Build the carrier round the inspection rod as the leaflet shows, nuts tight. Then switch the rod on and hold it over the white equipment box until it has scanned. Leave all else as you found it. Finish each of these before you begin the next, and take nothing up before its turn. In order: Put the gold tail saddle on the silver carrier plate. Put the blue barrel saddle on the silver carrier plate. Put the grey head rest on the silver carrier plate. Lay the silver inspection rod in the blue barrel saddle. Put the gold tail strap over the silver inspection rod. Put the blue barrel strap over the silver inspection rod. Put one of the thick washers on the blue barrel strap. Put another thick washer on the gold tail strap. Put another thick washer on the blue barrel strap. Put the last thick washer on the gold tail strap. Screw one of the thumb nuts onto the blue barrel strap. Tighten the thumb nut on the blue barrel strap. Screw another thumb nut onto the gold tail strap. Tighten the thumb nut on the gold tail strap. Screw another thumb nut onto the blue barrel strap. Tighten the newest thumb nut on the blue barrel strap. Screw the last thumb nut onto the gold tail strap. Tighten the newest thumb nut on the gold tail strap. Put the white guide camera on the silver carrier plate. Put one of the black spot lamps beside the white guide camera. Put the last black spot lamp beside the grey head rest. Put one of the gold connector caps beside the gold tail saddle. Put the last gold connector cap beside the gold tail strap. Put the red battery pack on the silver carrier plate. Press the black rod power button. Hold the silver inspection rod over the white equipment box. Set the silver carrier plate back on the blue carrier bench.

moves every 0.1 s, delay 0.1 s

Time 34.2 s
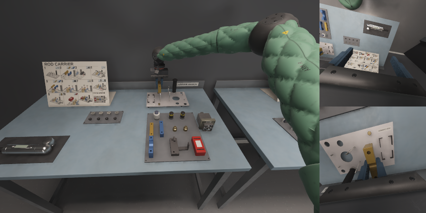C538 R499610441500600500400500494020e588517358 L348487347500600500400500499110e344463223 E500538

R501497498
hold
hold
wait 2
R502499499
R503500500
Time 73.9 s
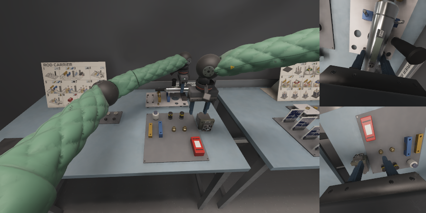C538 R544598359500600500400500495054e653502312 L537618442500600500495500600044e437574363 E500538

L499502499
L499502498
L499502498
L499502499
L499502499
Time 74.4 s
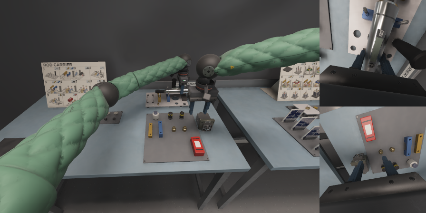C538 R544598359500600500400500495054e653502312 L537621442500600500493500600044e438576363 E500538

L499502499
L499502499
L499502499
L499502498
L499502498
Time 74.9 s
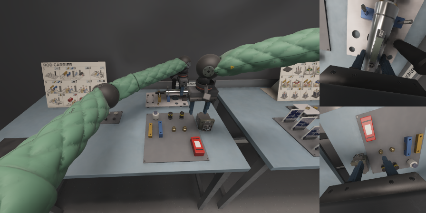C538 R544598359500600500400500495054e653502312 L537624443500600500493500600044e438577362 E500538

L499502499
L499502499
L499502499
L499501499
L499500499
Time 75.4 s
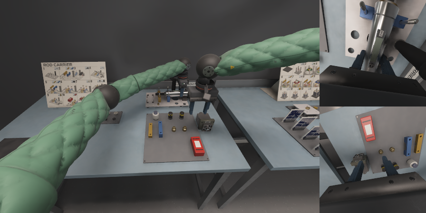C538 R544598359500600500400500495054e653502312 L537626443500600500493500600044e438579362 E500538

hold
hold
L499498498
L499498498500500500518
hold
hold
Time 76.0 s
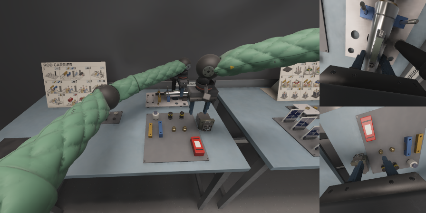C538 R544598359500600500400500495054e653502312 L537626443500600500493500600044e438579362 E500538

hold
hold
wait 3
L499496499
L499487498
L496477497
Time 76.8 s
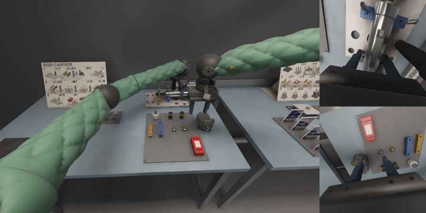C538 R544598359500600500400500495054e653502312 L537626443500600500493500600062e438579362 E500538

L485470492e491487502
L472468486
L460476480
L454486476
L450492475
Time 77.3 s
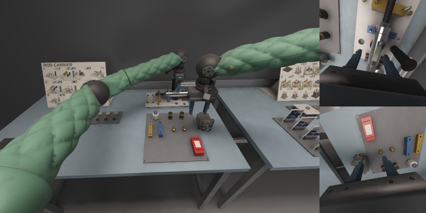C538 R543598359500600500400500495054e653502312 L527613437500600501493499600062e424574362 E500538

L452493475e455505491
L451492475e455503489
L450491475e455503487
L450492474
L451493474
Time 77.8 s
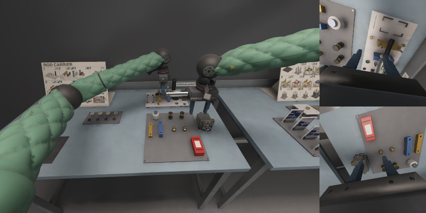C538 R544598359500600500400500495054e654502312 L501609424500600501493499600062e396576356 E500538

L449492475
R498499499500500500490 L450492475e458498480
R490502500 L451492475e455484478
R480506501 L451492475e456483476
R468511502 L450492475e459492474
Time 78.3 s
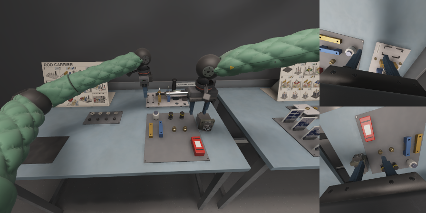C538 R543599360500600500400500495044e653502313 L475605411500600501493499600062e370573344 E500538

R459514502 L451493475e462497473
R453517503 L450492475
R451517503e452504540 L451492475
R452517503e452504537 L452492475
R452517502e451509536 L452491475
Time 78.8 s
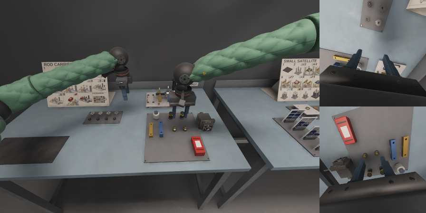C538 R521607362501600500400501495044e633501331 L449601398501600501493499600062e347569327 E500538

R452517503501500501500e452511533 L453491475
R453517503e451512530 L453491475
R455518503e453515528 L453492475
R459517503500500501500e457515524 L453491475
R473517501e469515518 L453491474
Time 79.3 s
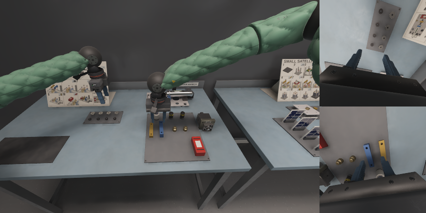C538 R496617364501600500400501495044e607504347 L424598385501600500493500600062e329566305 E500538

R488515499e483515512 L454491475
R498510499e493512507 L454491475
L454491475
L454491475
L453491476
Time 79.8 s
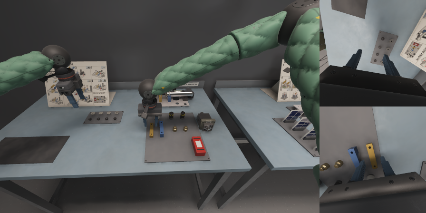C538 R488624364500600500400500495044e599508351 L398594372501600500493500600062e315562279 E500538

L452492475
L454492476
L453491475
L453491475
L453491475
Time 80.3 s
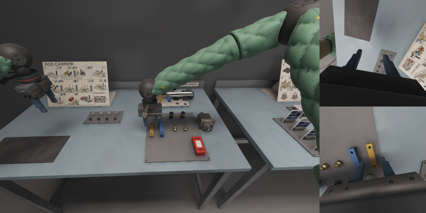C538 R488624365500600500400500495044e599508352 L372590359501600500493500600062e308558252 E500538

L453491476
L454491476
L458492477
L467494482
L478495488
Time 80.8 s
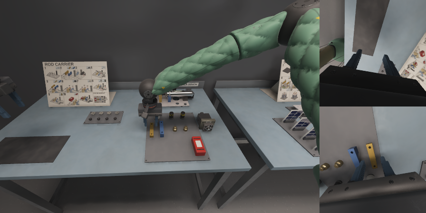C538 R488624365500600500400500495044e599508352 L347586346501600500493500600062e306553228 E500538

L490496493
hold
L501498499
hold
hold
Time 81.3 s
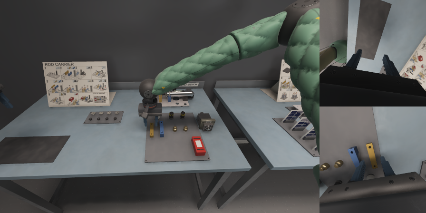C538 R489624365500600500400500495044e599508352 L341586343500600500493500600062e306552223 E500538

hold
L502498499
L504498499
hold
hold
hold
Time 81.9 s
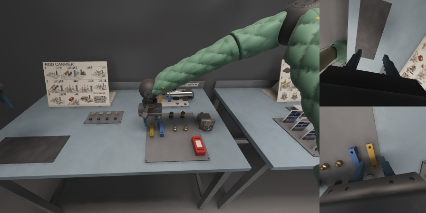C538 R489624365500600500400500495044e599508352 L341585343500600500493500600062e306552223 E500538

R501508500
R502518501
R502522501
R501519500
R501510499
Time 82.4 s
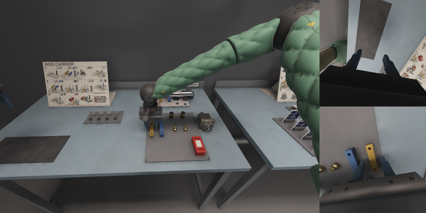C538 R489631366500600500400500495044e598512354 L341585343500600500493500600062e306552223 E500538

hold
hold
R501498499500500500460
R501499499500500500460
R501499500500500500460
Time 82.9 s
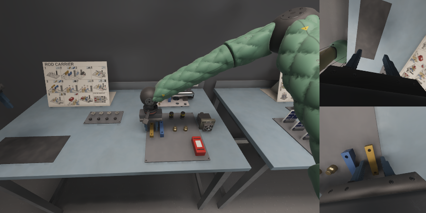C538 R489633366500600500400500495044e598514355 L341585343500600500493500600062e306552223 E500538

R501499500500500500466e494501502
hold
hold
hold
hold
R501489499
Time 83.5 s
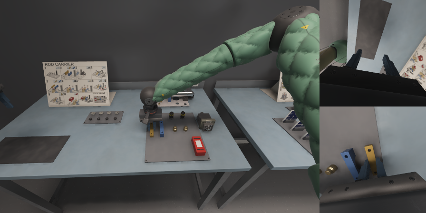C538 R489633366500600500400500495019e597513355 L341585343500600500493500600062e306552223 E500538

R501478499
R502466502
R503459508e505483492
R504464522
R506473536
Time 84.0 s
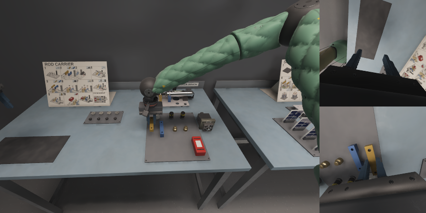C538 R489621367500600500400500495019e601507351 L341585343500600500493500600062e306552223 E500538

R508484545
R509490548e497510505
R509492549e494510506
R508492549e492511507
R508492548501499500500e490514509
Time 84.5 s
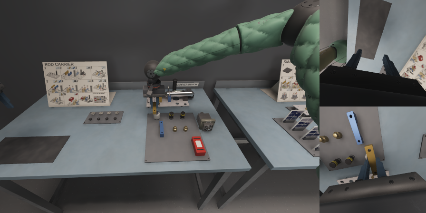C538 R493612391500600499400500495019e603509351 L341586343500600500493500600062e306552223 E500538

R508492547e489514509
R509492549e486514510
R509493548e484515510
R509492549e482517511
R509492548e480517511
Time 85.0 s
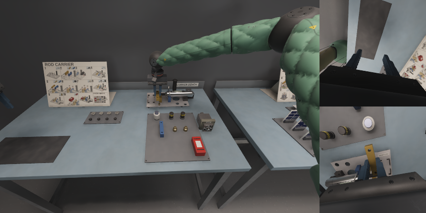C538 R497609418500600499400500494019e600514354 L341586343500600500493500600062e306552223 E500538

R508494544e478516511
R508498540e477517511
R505505526501499500500
R503511512
R502509502
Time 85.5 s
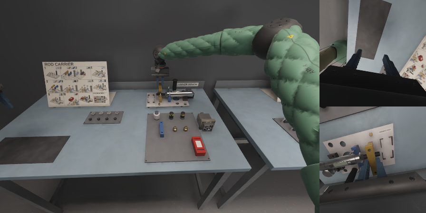C538 R500608441500600499400500494019e592521358 L341586343500600500493500600062e306552222 E500538

hold
hold
hold
hold
R500501499500501500500
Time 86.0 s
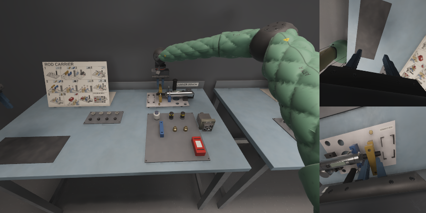C538 R500611442500600500400500494019e592523358 L341586343500600500493500600062e306552222 E500538

R501503498
R501504498
R501503499
R501503499
R501503499
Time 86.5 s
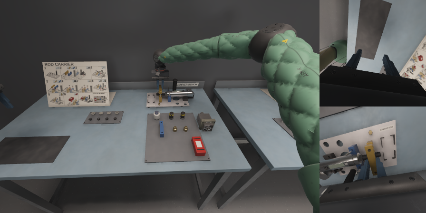C538 R500613441500600500400500494019e592524359 L341586343500600500493500600062e306552223 E500538

R501504498
R501504498
R501504499
R501503499
R501503499
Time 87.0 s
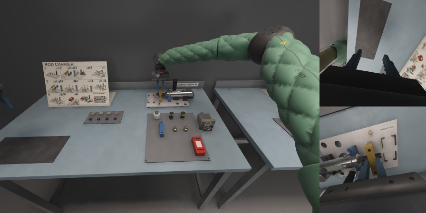C538 R500616441500600500400500494019e592525359 L341586343500600500493500600062e306552222 E500538

R501503499
R501503499
R501503499
R501503499
R501504499
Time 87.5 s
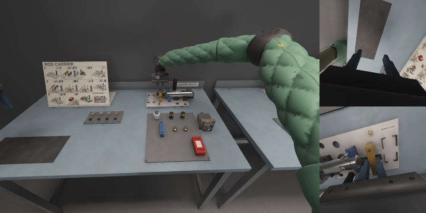C538 R500619441500600500400500494019e592527360 L341586343500600500493500600062e306552222 E500538

R501504499
R501503499
R501501498
hold
hold
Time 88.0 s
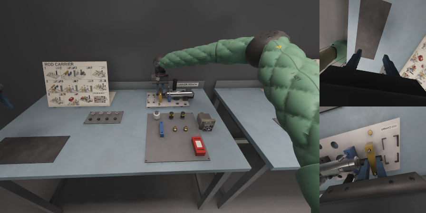C538 R500621441500600500400500494019e591528360 L341586343500600500493500600062e306552223 E500538

hold
R501500499500500500521
hold
hold
hold
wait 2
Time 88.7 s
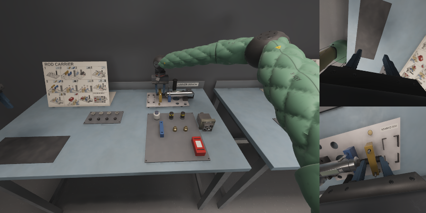C538 R500622441500600500400500494040e591528360 L341586343500600500493500600062e306552223 E500538

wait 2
R501493498
R501485496
R502482486501500500504e500490498
R502486470e507487495
R502491458e513488493
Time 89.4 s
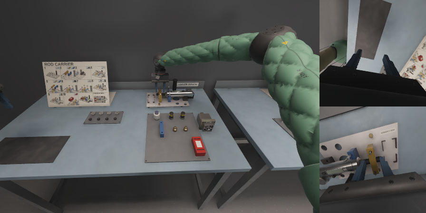C538 R500617437500600501400500494043e593525358 L341586343500600500493500600062e306552222 E500538

R502497451e515491493
R502499449e515491493
R502501450e512492494
R502501449e511493494
R502501449e509493494
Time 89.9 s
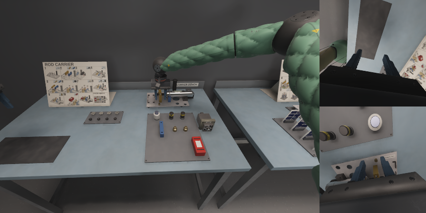C538 R501616411500600501400500494044e604516353 L341586343500600500493500600062e306552223 E500538

R502500450e508493494
R502500449e507494495
R502500449e505495496
R502501449e505494496
R502501450e502495497
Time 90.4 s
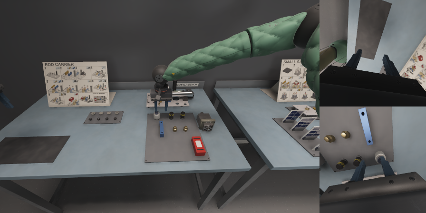C538 R502617384500600501400500494044e611510348 L341586343500600500493500600062e306552223 E500538

R502501453e501494497
R502504463
R501509478
R501510491
R501505497
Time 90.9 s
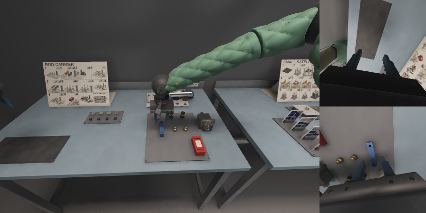C538 R502620366500600501400500494044e613506346 L341586343500600500493500600062e306552224 E500538

hold
hold
hold
R501508500499501500500
R502518501499502500500
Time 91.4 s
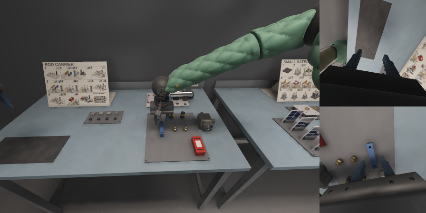C538 R502621366500600501400500495044e613507347 L341586343500600500493500600062e306552223 E500538

R502522500
R501518500e492511508
R501510499e493506506
hold
hold
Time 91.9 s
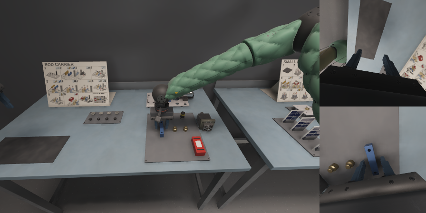C538 R502631366500600500400500496044e611513349 L341586343500600500493500600062e306552223 E500538

R501499499500500500460
R501499500500500500460
R501499500500500500460
R501498499500500501462
hold
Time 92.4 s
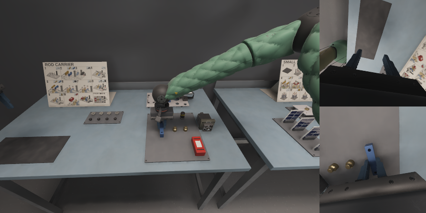C538 R502631366500600499400500496019e611513349 L341586343500600500493500600062e306552223 E500538

hold
hold
hold
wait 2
R501489499
R501479501
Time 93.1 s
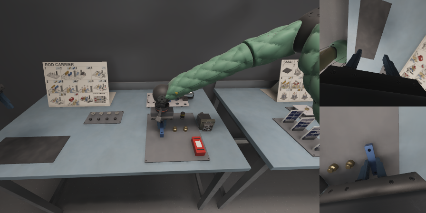C538 R502631366500600499400500496019e612513349 L341586343500600500493500600062e306552223 E500538

R503469509
R505465519e501489494
R508469533e501493496
R509478542e498502501
R510484547501500499500e497506504
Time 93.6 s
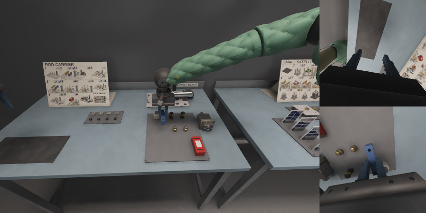C538 R505615378500600499400500496019e615507346 L341586343500600500493500600062e306552224 E500538

R510485548e494507506
R510485547501499500500e493509507
R510485547e491508507
R510485547e489508508
R510484547e487509510
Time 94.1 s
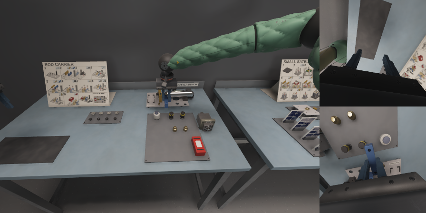C538 R509608404500600500400500495019e615509346 L341585343500600500493500600062e306552223 E500538

R510484548e485510511
R511485548e482510511
R511486548e480511512
R510486546e478512513
R509493541e477514514
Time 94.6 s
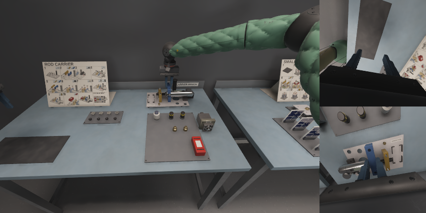C538 R514600430500600499400500495019e609512350 L341586343500600500493500600062e306552223 E500538

R507502532501499500500
R504511518
R502515506
R502510500
R501502498
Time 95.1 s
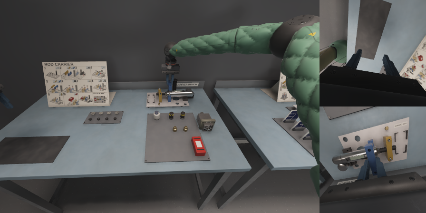C538 R516605442500600500400500494019e604518354 L341586343500600500493500600062e306552222 E500538

hold
hold
hold
R501501499
R501503499
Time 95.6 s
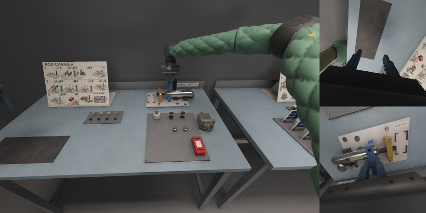C538 R516605442500600500400500494019e604519354 L341586343500600500493500600062e306552223 E500538

R501504499
R501503499
R501504499
R501504499
R501504499
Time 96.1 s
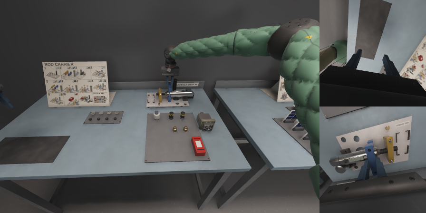C538 R516608442500600500400500494019e604520354 L341586343500600500493500600062e306552223 E500538

R501504499
R501504498
R501504498
R501503499
R501504499
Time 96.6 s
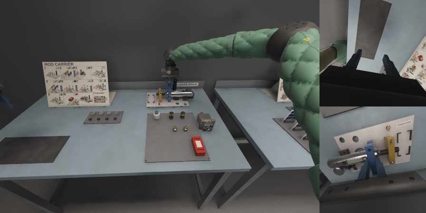C538 R516611442500600500400500494019e604522355 L341586343500600500493500600062e306552222 E500538

R501504499
R501503499
R501503499
R501503499
R501504498
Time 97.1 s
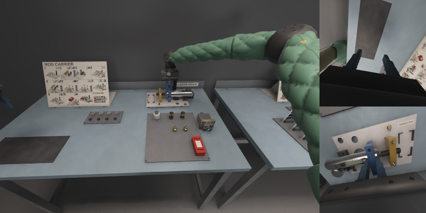C538 R516614442500600500400500494019e604524355 L341586343500600500493500600062e306552222 E500538

R501504498e490505505
R501504499
R501503499
R502504498
R502504498
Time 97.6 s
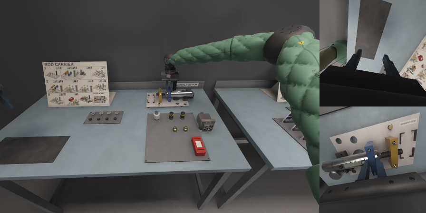C538 R516617442500600500400500494019e603524356 L341586343500600500493500600062e306552222 E500538

R501502499
hold
hold
hold
R501499498500500500521
hold
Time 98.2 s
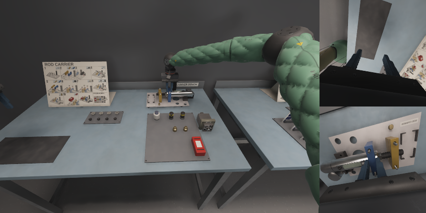C538 R516618442500600500400500494019e603525356 L341586343500600500493500600062e306552222 E500538

hold
hold
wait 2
R501493499
R501483499
R494475494501500500494
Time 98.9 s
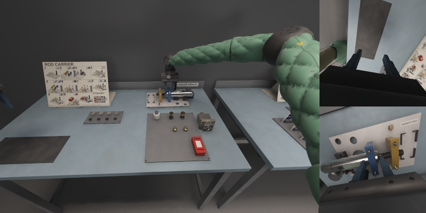C538 R516618442500600500400500494040e603525356 L341586343500600500493500600062e306552222 E500538

R481473486
R469479478500500500500e479490504
R460494473e474495506
R458505472e472500508
R456508470
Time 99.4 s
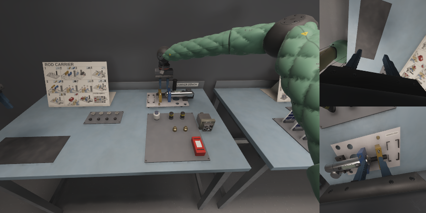C538 R504608434500600501400500494034e598518356 L341586343500600500493500600062e306552223 E500538

R458507470
R458507471
R457506470e465504508
R457506470e462502507
R457507470e463503506
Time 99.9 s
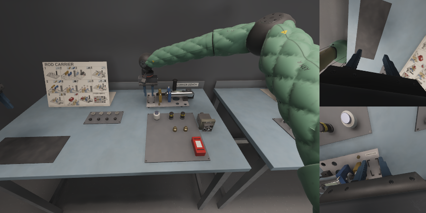C538 R480613418500600500400500494034e585517358 L341586343500600500493500600062e306552223 E500538

R457508470
R457507470
R458507471
R457507470e458506503
R457506471
